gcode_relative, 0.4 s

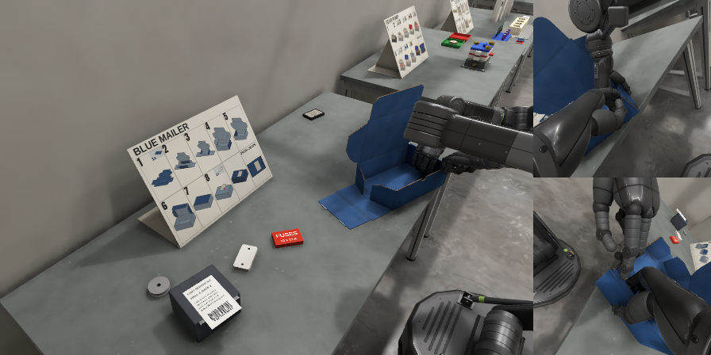R 383 -119 810, 1 -10 -100, -1 100 -10, 5, tips 17 31 125, 19 54 122, 4 48 115, -10 41 110, -28 63 110. L 287 -61 854, 12 -7 -99, -88 46 -14, 8, tips 32 -78 95, 27 -120 117, 5 -82 122, -9 -38 59, -22 -38 55. Base. Camera 198 1049 1550, 48 -64 -60, -79 -61 1

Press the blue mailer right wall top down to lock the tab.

T1 G91 G1 X1.7 Y-1.0 Z-1.0 A0.0 B0.0 C0.0 S0.4
T2 G91 G1 X-12.9 Y4.0 Z33.1 A-0.3 B0.1 C-0.3 S0.0
T2 M100 (index) 0.6 7.0 2.6
T2 M100 (middle) 1.2 20.4 -39.8
